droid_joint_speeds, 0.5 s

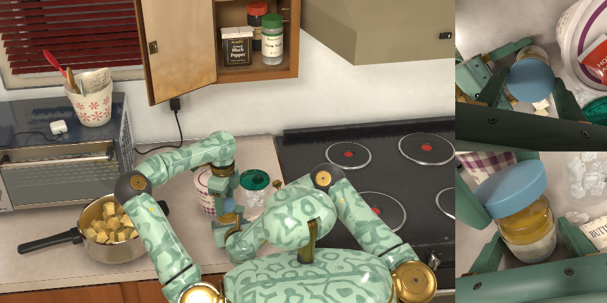R joints 135 -22 -116 101 -162 101 98, 517 151 22, 92 11 -38, 12 -99 0, 74. L joints 149 31 -119 99 156 -99 148, 515 156 99, 0 -1 -100, 88 -47 0, 61. Torso joints 185. Camera -713 206 1175, 81 -4 -59, -8 -100 -4

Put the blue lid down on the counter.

[0.00, 0.00, 0.00, 0.00, 0.00, 0.00, 0.00, 0.34, 0.03, 0.09, 0.01, 0.10, -0.03, -0.04, -0.08, 0.53, 0.000]
